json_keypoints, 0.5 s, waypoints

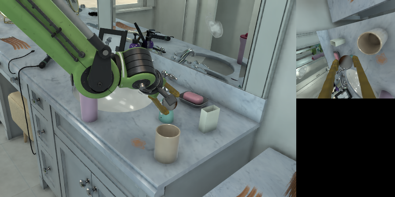R 708 401 169, 35 65 -67, -45 -51 -73, 47. Camera 678 -392 597, -4 88 -47, 100 7 5
{"arm": {"points": [666.7, 322.1, 249.8, 723.3, 417.7, 193.4, 693.0, 383.4, 144.5]}}

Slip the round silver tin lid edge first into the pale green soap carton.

{"arm": {"points": [796.6, 363.9, 241.8, 805.2, 467.4, 175.3, 762.0, 438.6, 149.9]}}
